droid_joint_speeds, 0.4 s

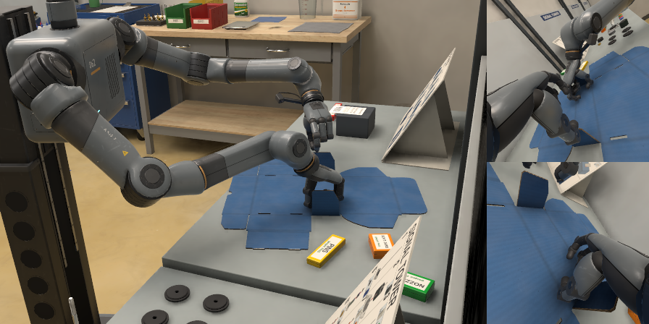R joints 39 15 -42 74 27 -56 18, 665 -2 803, 1 1 -100, 87 50 1, 23, tips 17 19 108, 26 73 109, 6 44 75, -13 40 67. L joints 43 46 -33 78 106 -61 -60, 649 144 899, 9 -33 -94, -25 91 -34, 37, tips 17 -10 114, 27 -83 115, 6 -44 75, -13 -40 66. Torso joints 654. Base. Camera 619 -1231 1477, -12 91 -41, 99 11 -5

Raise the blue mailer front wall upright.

[-0.02, 0.04, -0.01, 0.07, 0.08, -0.05, -0.08, 0.76, 0.000, 0.000, 0.000, 0.000, 0.000, 0.000, 0.000, 0.000, 0.000, 0.000, 0.000, 0.000, -0.60, 0.43, -0.34, 1.27, -1.48, 1.10, 1.94, 0.62, 0.000, 0.000, 0.000, 0.000, 0.000, 0.000, 0.000, 0.000, 0.000, 0.000, 0.000, 0.000, 0.000, 0.000, 0.000, 0.000]
